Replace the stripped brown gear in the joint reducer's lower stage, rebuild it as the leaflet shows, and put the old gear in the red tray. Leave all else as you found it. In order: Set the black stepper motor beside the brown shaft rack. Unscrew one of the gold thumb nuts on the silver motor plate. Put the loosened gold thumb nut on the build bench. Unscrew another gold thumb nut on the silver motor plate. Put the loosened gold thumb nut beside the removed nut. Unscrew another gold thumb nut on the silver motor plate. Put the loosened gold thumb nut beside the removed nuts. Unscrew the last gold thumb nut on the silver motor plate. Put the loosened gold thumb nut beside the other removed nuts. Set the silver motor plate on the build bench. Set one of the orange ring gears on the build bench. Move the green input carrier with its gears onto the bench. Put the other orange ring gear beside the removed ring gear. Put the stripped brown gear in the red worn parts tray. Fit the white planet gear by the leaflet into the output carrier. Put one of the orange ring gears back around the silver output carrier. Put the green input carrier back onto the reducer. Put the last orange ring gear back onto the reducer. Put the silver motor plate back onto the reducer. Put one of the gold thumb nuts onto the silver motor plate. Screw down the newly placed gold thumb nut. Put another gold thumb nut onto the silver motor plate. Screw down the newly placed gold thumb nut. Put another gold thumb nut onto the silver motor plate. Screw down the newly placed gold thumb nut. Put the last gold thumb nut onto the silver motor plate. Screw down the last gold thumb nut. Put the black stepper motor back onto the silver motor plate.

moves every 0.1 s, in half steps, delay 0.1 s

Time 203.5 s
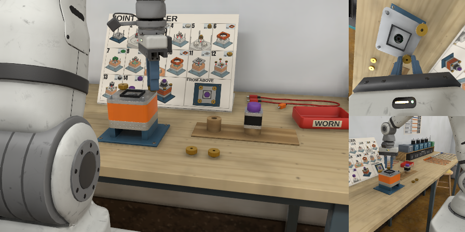C520 R485558448500600498464501593023e468452368

R500496500500390500500
R502496500500388500500
R502496500500388500500
R502496500500390500500
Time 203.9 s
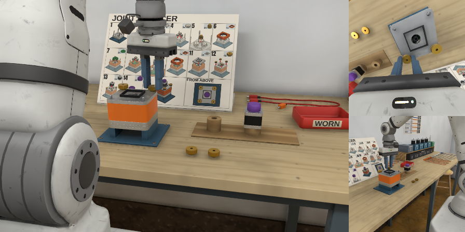C520 R485558448501600499409501541023e468452368

R500496500500390500500
R500496500500390500500
R502496500500390500500
R502496500500390500500
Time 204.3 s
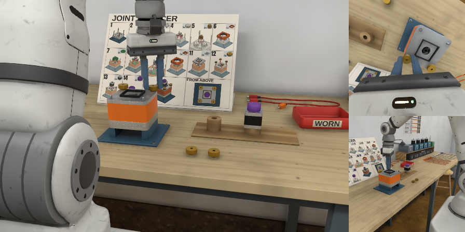C520 R485558447502600500406501465023e468452368

R502496500500390500500
R502496500500390500500
R502496500500390500500
R502496500500390500500
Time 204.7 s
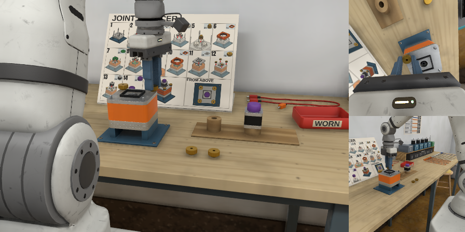C520 R485558447501600501458501409023e468452368

R502496500500390500500
R502496500500390500500
R502496500500388500500
R502496500500390500500
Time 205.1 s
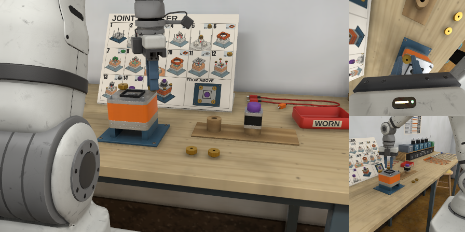C520 R485558447500600501533501406023e468452368

R502496500500400500500
R502496500500416500500
R500496500500450500500
R500496500500480500500
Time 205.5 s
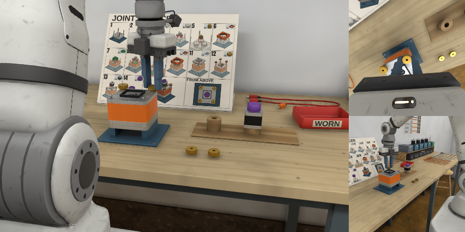C520 R485557447499600501584501446023e468452368

hold
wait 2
R500496502500500500514
R500496502500500500509
hold
